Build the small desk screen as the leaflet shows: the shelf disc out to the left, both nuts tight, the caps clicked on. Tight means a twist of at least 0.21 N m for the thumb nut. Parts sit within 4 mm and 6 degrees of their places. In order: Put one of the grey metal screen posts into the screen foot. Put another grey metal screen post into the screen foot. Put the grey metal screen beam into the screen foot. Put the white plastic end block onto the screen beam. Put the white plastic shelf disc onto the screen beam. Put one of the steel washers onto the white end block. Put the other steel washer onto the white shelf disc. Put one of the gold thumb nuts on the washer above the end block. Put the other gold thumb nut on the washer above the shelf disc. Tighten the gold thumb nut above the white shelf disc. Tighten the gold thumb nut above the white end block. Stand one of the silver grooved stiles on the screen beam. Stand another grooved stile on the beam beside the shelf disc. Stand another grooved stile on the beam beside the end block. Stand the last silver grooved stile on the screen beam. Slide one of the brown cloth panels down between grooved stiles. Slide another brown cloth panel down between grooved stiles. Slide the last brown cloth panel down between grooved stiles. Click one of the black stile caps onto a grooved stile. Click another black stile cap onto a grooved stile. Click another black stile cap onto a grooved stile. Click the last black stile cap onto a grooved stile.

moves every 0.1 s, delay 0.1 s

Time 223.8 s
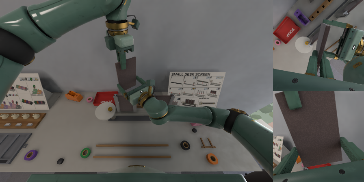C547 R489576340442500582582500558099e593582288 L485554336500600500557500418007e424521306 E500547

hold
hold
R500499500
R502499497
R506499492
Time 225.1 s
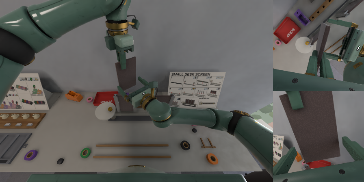C547 R491576338442500582582500558110e595582287 L485554337500600500557500418007e424521306 E500547

R548504511482498484500e545443500 L502500500500501500500
R557511504479498482500e549438490 L508501503500507500500
R561517493478498481500 L515501507500514500500
R562522485478498481500 L522503511500521500500
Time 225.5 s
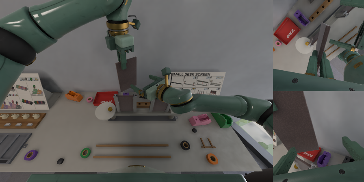C547 R509577340443531576580497560110e612562286 L487554337500600500554500416007e425522307 E500547

R562524480477497481500 L528505514500525500500e533508506
R560525476477497481500 L529507515501527500500e534509504
R559526473477498481500 L527507515501526500500e533512502
R557527470477498481500 L521507511501521499500
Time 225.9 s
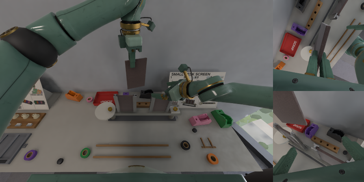C547 R535586333454566559577496564110e627545273 L497556343500600499523499403007e438524309 E500547

R555529467477497481500 L514507507501515500500
R553529464477497481500 L507504504501508500500
R551530461477497481500
R547530458478498481500
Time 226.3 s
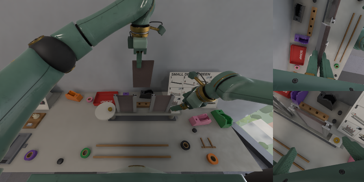C547 R557598320473590533573497568110e633541262 L503559346500600500500500400007e446528309 E500547

R541528458480498482500
R529523464483498485500
R518517473487498489500
R509510485493499493500
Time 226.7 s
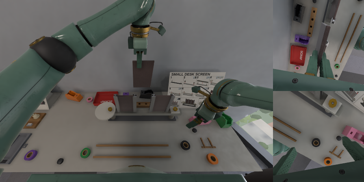C547 R573609304494600506571500570110e634541258 L503559346500600500500500400007e446529309 E500547

hold
hold
L500499499
L500499498
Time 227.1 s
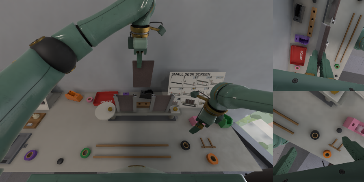C547 R576612300500600500570500571110e634542259 L503559346500600500500500400007e446529309 E500547

L503500491500500501500
L506502483
L508503477500501502500
L508503477500501502500
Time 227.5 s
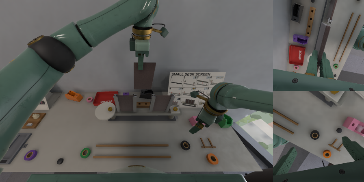C547 R576612300500600500570500571110e634542259 L505559343499600500500500400007e446528309 E500547

L508505482500500503500
L506507489
L504505495499500502500
L501502498
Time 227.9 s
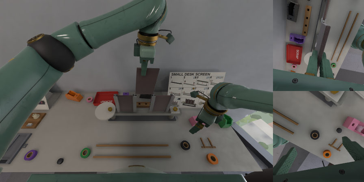C547 R576612300500600500570500571110e634542259 L508562335495600501500501400007e446527309 E500547

hold
hold
L500501500
L500503500
L500504499
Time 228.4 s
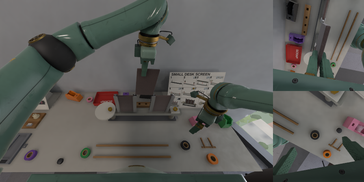C547 R576612300500600500570500571110e634542259 L508562335494600500500500400007e447528309 E500547

L500504499
L501504499501500499500
L501504500
L500504500500500499500
